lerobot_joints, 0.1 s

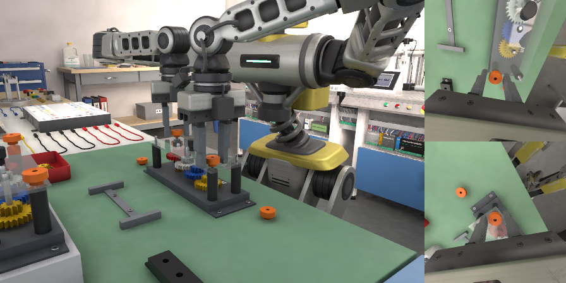R joints 97 37 -87 130 -80 92 -143, 300 -98 98, 0 0 -100, -83 56 0, 35. L joints 122 31 -119 111 113 -71 144, 396 111 98, 0 0 -100, -97 25 0, 35. Torso joints 306. Base. Camera 817 516 285, -70 -67 -26, -69 72 0
{"right_j1.pos": 97.3, "right_j2.pos": 37.2, "right_j3.pos": -86.7, "right_j4.pos": 130.1, "right_j5.pos": -80.4, "right_j6.pos": 92.2, "right_j7.pos": -142.9, "right_grip.pos": 32, "left_j1.pos": 122.2, "left_j2.pos": 31.1, "left_j3.pos": -119.1, "left_j4.pos": 110.7, "left_j5.pos": 112.7, "left_j6.pos": -71.3, "left_j7.pos": 144.2, "left_grip.pos": 32, "t1.pos": 305.6, "forward.pos": 0.0, "left.pos": 0.0, "turn_left.pos": 0.0}

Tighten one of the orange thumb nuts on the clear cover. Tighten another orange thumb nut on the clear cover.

{"right_j1.pos": 97.3, "right_j2.pos": 37.2, "right_j3.pos": -86.7, "right_j4.pos": 130.2, "right_j5.pos": -80.5, "right_j6.pos": 92.2, "right_j7.pos": -142.7, "right_grip.pos": 0, "left_j1.pos": 122.3, "left_j2.pos": 31.1, "left_j3.pos": -119.0, "left_j4.pos": 110.7, "left_j5.pos": 112.8, "left_j6.pos": -71.4, "left_j7.pos": 144.1, "left_grip.pos": 0, "t1.pos": 305.6, "forward.pos": 0.0, "left.pos": 0.1, "turn_left.pos": 0.0}
